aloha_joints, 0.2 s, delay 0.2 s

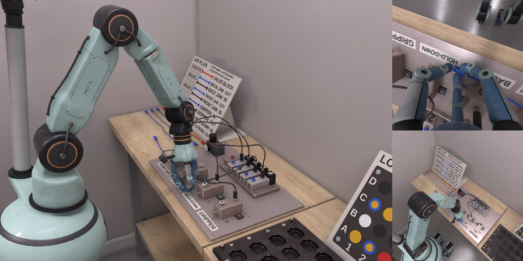R joints 7 19 127 -29 33 -50, 327 -117 19, -11 -28 -96, 36 89 -30, 16, tips 0 -19 147, 13 7 148, -13 6 148. Torso joints 255. Camera -279 -1015 755, 53 73 -44, 81 -59 -2
[0.126, 0.326, 2.221, -0.513, 0.578, -0.864, 0.11, 0.000, -0.019, 0.147, 0.013, 0.007, 0.148, -0.013, 0.006, 0.148, 0.255]

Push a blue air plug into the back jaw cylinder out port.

[0.121, 0.310, 2.244, -0.533, 0.578, -0.859, 0.16, 0.000, -0.019, 0.146, 0.017, 0.010, 0.150, -0.017, 0.009, 0.150, 0.255]
